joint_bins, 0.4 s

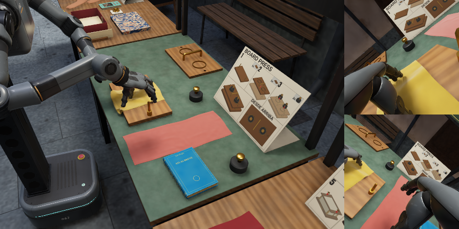R joints -11 63 0 122 51 -59 17, 500 -380 203, 0 0 -100, 98 18 0, 96, tips 17 -13 122, 29 106 123, 6 107 124, -18 107 121. L joints 45 5 -80 67 1 -73 97, 558 -117 45, 11 1 -99, -99 -13 -11, 96, tips 17 11 123, 29 -103 125, 6 -105 125, -18 -105 121. Torso joints 783. Base. Camera 377 -1291 899, 21 73 -65, 96 -29 -1

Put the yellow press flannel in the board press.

128 128 128 128 128 128 128 255 128 128 128 128 128 128 128 128 128 128 128 128 128 128 128 129 128 127 128 255 128 128 128 128 128 128 128 128 128 128 128 128 128 128 128 128
